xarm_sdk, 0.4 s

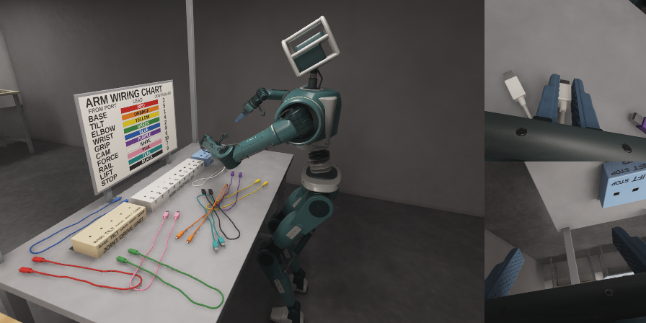R 461 -345 207, 64 0 -77, 0 100 0, 110. L 396 -74 36, -59 -52 -61, -65 76 -1, 15. Base. Camera -38 1204 598, 27 -88 -39, -95 -31 3
right.set_servo_cartesian([461.5, -345.1, 206.6, 179.8, 40.1, 179.9])
right.set_gripper_position(850)
left.set_servo_cartesian([395.9, -74.0, 36.2, -179.0, -52.2, -139.9])
left.set_gripper_position(118)
base.move(0.0, 0.0, 0.0)

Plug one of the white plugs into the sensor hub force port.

right.set_servo_cartesian([461.5, -345.1, 206.5, 179.8, 40.0, 179.9])
left.set_servo_cartesian([393.3, -74.1, 21.7, -180.1, -52.8, -139.0])
left.set_gripper_position(58)
base.move(0.1, 0.0, 0.0)
